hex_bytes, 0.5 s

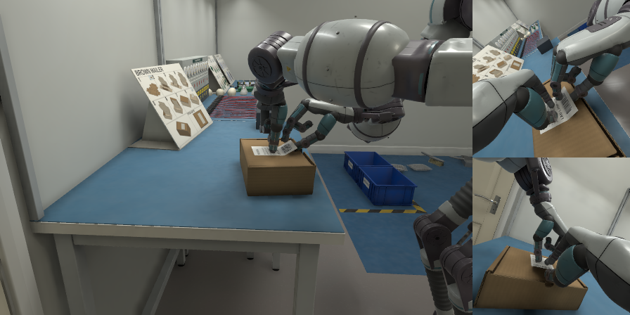R 149 234 821, -65 76 -5, -75 -62 23, 5, tips 22 41 153, 24 76 155, 9 55 85. L 93 241 810, 1 100 1, 6 0 -100, 0, tips 22 -43 152, 25 -72 153, 9 -54 86. Base. Camera 332, 0 32 95, 100 0 0

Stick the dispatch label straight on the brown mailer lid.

7FA7DF7E0800800800E9A8017DE80A80080080080080784A800800800800800800F2C7FB80D800800800800800803816800800800
